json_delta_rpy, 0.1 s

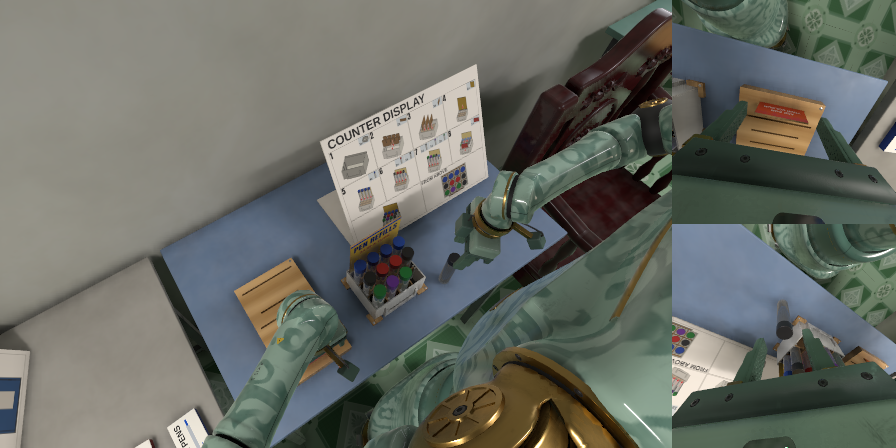R 281 -86 143, 12 12 -98, -71 71 0, 51. L 285 263 81, -2 1 -100, 0 100 1, 97. Base. Camera 104 323 893, 43 -27 -86, -56 -83 -2

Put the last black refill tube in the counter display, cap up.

{"right": {"position": {"x": 0.6, "y": -0.1, "z": -1.0}}}
